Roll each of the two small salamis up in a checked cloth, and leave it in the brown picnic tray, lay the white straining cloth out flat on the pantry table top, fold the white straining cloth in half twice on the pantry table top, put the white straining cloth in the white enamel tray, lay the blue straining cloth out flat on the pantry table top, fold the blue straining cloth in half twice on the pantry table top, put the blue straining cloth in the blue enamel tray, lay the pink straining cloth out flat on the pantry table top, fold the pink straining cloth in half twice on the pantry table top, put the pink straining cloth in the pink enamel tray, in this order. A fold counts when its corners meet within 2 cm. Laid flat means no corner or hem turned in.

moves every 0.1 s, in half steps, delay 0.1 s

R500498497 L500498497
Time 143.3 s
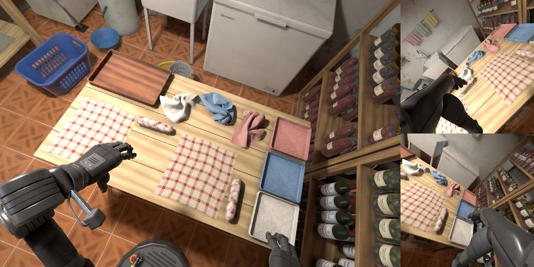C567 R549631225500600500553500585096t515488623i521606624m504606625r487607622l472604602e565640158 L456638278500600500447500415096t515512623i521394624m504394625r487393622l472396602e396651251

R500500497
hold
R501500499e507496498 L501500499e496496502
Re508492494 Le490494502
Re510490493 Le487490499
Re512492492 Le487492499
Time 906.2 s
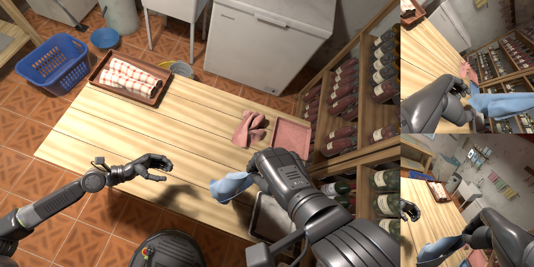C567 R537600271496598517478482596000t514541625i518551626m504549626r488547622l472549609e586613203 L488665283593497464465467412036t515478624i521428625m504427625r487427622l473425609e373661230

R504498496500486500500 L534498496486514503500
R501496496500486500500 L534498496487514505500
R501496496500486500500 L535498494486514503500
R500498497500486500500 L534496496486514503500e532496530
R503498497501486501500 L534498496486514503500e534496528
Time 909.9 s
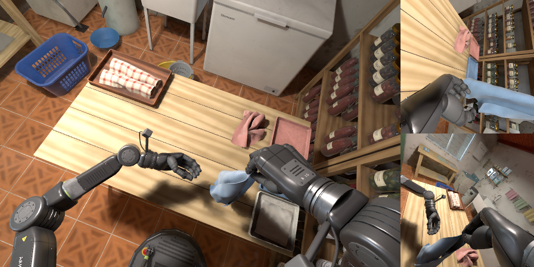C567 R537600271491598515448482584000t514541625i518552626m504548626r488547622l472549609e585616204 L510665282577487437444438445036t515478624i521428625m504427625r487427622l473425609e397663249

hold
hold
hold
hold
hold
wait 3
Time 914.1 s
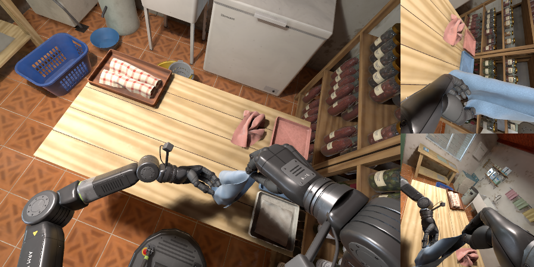C567 R537600271491598515448482584000t514541625i518552626m504548626r488547622l472549609e585616204 L527662270577487437445438445030t515475624i521431625m504430625r487430622l473428609e405661252

L501496484
L501496487
hold
L501498496
hold
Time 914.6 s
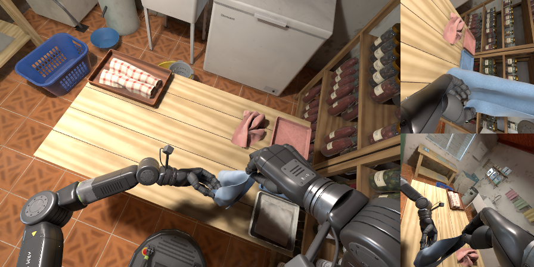C567 R537600271491598515448482584000t514541625i518552626m504548626r488547622l472549609e585616204 L527661268577487438445438445030t515475624i521431625m504430625r487430622l473428609e404661252

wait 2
Lt500498500i500503500m500503500r500503500l500502500
Lt500495500i500505500m500505500r500506500l500505500
L500496497i500505500m500505500
Lt500496500i500505500m500505500r500506500l500505500
Lt500496500i500505500m500505500r500506500l500505500
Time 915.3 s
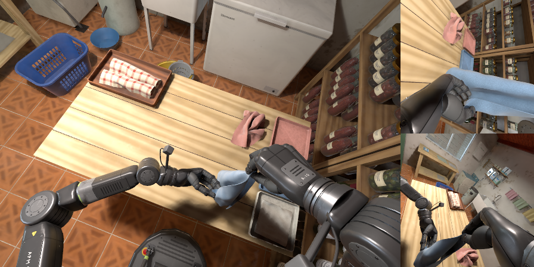C567 R537600271491598515448482584000t514541625i518552626m504548626r488547622l472549609e585616204 L527661268577487437444438445022t515472624i521435625m504435626r487435622l473432609e404661252

L500498497i500505500m500506500r500506500l500505500
Lt500496500i500505500m500506500r500506500l500505500
Lt500496500i500505500m500506500r500506500l500505500
Lt500496500i500506500m500506500r500506500l500505500
Lt500496500i500506500m500506500r500506500l500506500
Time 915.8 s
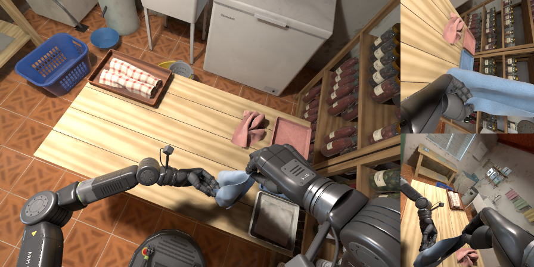C567 R537600271491598515448482584000t514541625i518552626m504548626r488547622l472549609e585616204 L527661268577487437445438445009t515466624i521442626m504443626r487444622l473439609e404661252

Lt500496500i500506500m500506500r500506500l500506500
L500498497t500496500i500506499m500506499r500505499l500506500
Lt500495500i500506498m500505499l500506500
L501498496t500494499
Lm500502499
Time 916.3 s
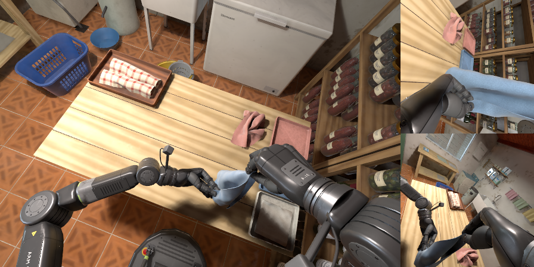C567 R537600271491598515448482584000t514541625i518552626m504548626r488547622l472549609e585616204 L527661268577487437445438445000t515463625i521449626m504450626r487452621l473448610e404661252

L501498496t501485495i499508497m500505498
Lt502477491i498513495m501507496
Lt502475489i498514494m501508496
Li498515494
hold
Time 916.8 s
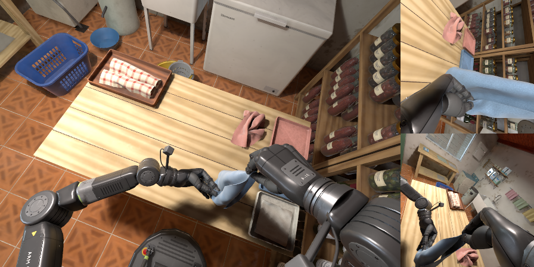C567 R537600271491598515448482584000t514541625i518552626m504548626r488547622l472549609e585616204 L527661267577487437445438445000t515461625i522449626m504452625r487452621l473451610e404661252

Lt502477490
Li493512495
hold
hold
Li496514494
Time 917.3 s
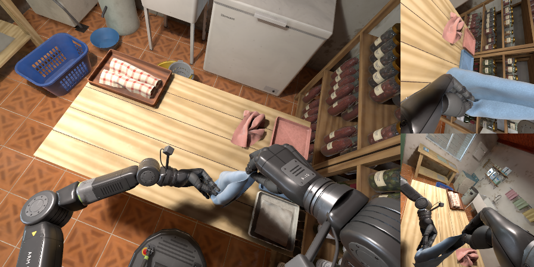C567 R537600271491598515448482584000t514541625i518552626m504548626r488547622l472549609e585616204 L527661267577487437444438445000t515458624i523451625m504453625r487452621l473451610e404661252

hold
hold
hold
hold
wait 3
R503500494500504503500 L492492500507498501500
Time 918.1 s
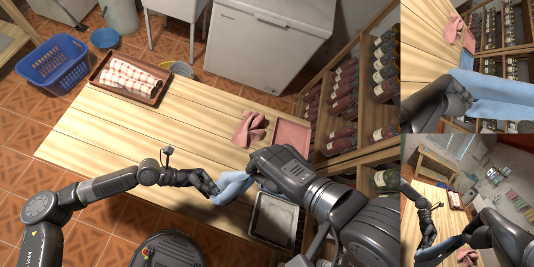C567 R537600271491598515448482584000t514541625i518552626m504548626r488547622l472549609e585616204 L527661267577487437444438445000t514458623i522450625m504453625r487452621l473451610e404661252

R507502490497508506500 L480486506514496502500
R511504485498514509500 L471480511520496505500
R513504482499516510500 L465478514523496505500m501506497
R513506482499518510500 L464474516527494503500
R512506481498518511500 L462476517527494503500
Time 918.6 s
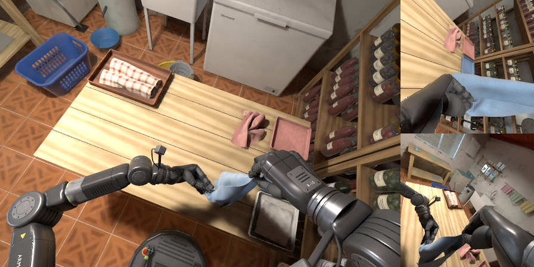C567 R539602269486598515458480589000t514541625i518551626m504548626r488547622l472549609e588618202 L521658270579498439448445434000t514458624i522451625m504453625r487453621l473451610e399657252

R512504481496518510500 L464476516527496503500
R513506482496518510500 L461476516527496506500
R513508482498518511500 L464474513527494506500
R512510481499518510500 L465472511526494505500
R512512478498518511500 L468472506526496507500
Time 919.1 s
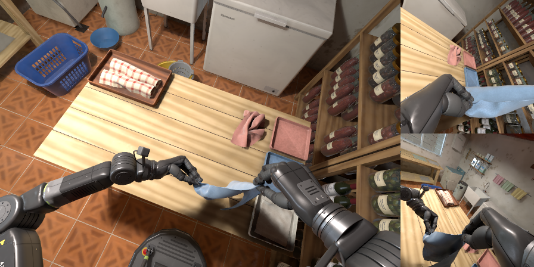C567 R542604265479597516475479595000t514541625i518551626m504548626r488547622l472549609e593622199 L512653275582516445454461420000t514458624i522451625m505453625r487453621l473451610e391651249

R512516478498518511500 L469468501527496514500
R513520480499518513500 L472466498528496517500
R512522478499520513500 L474464495528496517500
R512522478498520514500e523522475 L474464495528498517500
R512522478498520514500e523520472 L474464493526498519500e484460494
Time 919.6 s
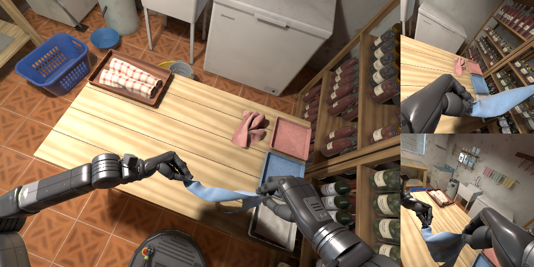C567 R545608261472594518491479597000t514541625i518551626m504548626r488547622l472549609e598628194 L505647276581536453460474412000t514458624i522451625m505453625r487453621l473451610e385642247

R512524478499520513500 L474464493526496519500
R510524477499518513500 L476462491528496517500
R509530478498516511500 L478470488528498517500
R506530479499514510500 L480470487528502517500
R503532476500512508500 L484472482528504517500
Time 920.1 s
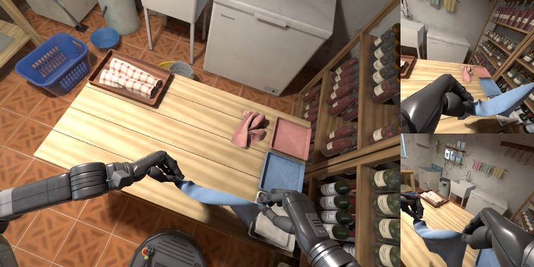C567 R547616255464591522512480597000t514541625i518551626m504548626r488547622l472549609e603634187 L497638275573560468465492407000t515459624i522451625m505453625r487453621l473451610e381634245

R502534474503510508500 L484474479529506516500
R500536473503510508500 L485476478527506514500
R499538472502510507500 L485478475527508514500
R499536472502508507500 L485478475529506516500
R498536473502508507500 L485480478527506514500
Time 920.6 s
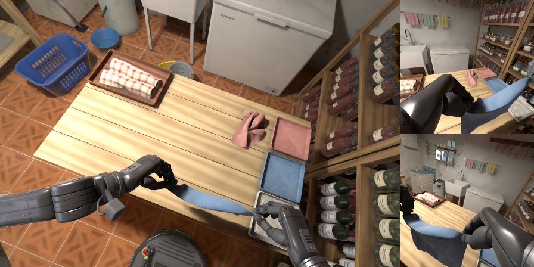C567 R547625250461588528522480595000t514541625i518551626m504548627r488547622l472549609e607642179 L493633270563576481460510409000t515459624i522451625m505453625r487453621l473451610e380629244

R499528480502506507500 L489484482522506512500
R499520486502504504500 L494488486514504508500
L498494493507502504500
hold
hold
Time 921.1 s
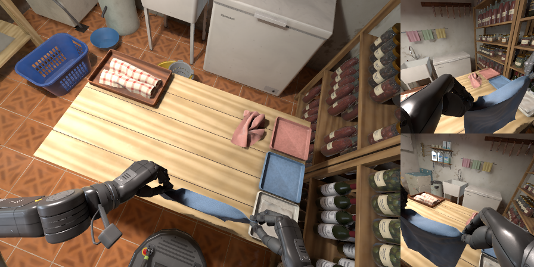C567 R547631246458586531527479594000t514541625i518551626m504548627r488547622l472549609e610647173 L491631268556582491456520412000t515458624i522451625m505453625r487453621l473451610e379626244

L499498499
hold
R499498499
hold
hold
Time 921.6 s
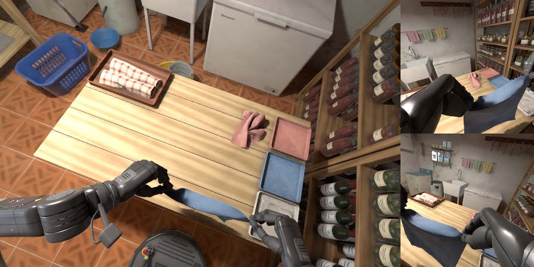C567 R547631246458586530526479594000t514541625i518551626m504548627r488547622l472549609e609647173 L490631268556582490456520412000t515458624i522451625m505453625r487453621l473451610e379627244

hold
hold
hold
hold
hold
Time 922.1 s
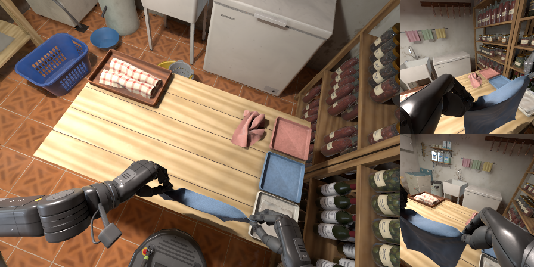C567 R547631246458586530526479594000t514541625i518551626m504548627r488547622l472549609e609647173 L490631268556582490456520412000t515458624i522451625m505453625r487453621l473451610e379627244

hold
hold
hold
hold
hold
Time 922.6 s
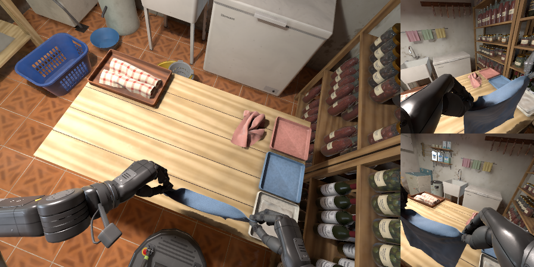C567 R547631246458586530526479594000t514541625i518551626m504548627r488547622l472549609e609647173 L490631268556582490456520412000t515458624i522451625m505453625r487453621l473451610e379627244

hold
hold
hold
hold
hold
